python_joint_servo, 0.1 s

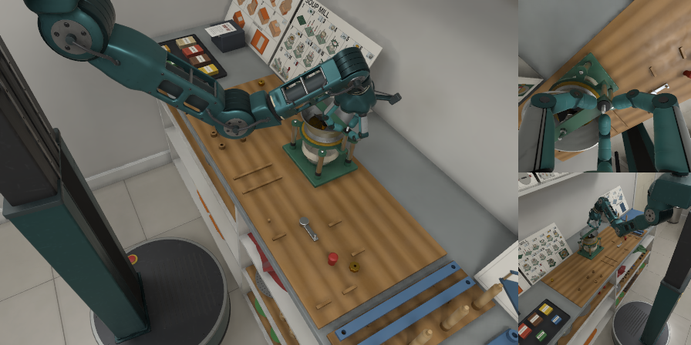R joints 16 43 79 27 -90 143, 624 -99 199, 0 0 -100, -87 -49 -1, 26, tips 0 -21 136, 18 11 137, -19 11 136. Torso joints 716. Base. Camera 147 -682 864, 24 61 -76, 93 -36 0
arm.servo_j([0.272, 0.746, 1.370, 0.476, -1.575, 2.491])
arm.gripper.move(0.026)
arm.move_thumb(0.000, -0.021, 0.136)
arm.move_index(0.018, 0.011, 0.137)
arm.move_middle(-0.019, 0.011, 0.136)
torso.move(0.716)
base.move(0.000, 0.000, 0.000)

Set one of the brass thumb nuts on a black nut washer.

arm.servo_j([0.272, 0.756, 1.381, 0.476, -1.595, 2.501])
arm.move_thumb(0.000, -0.022, 0.136)
arm.move_index(0.019, 0.010, 0.137)
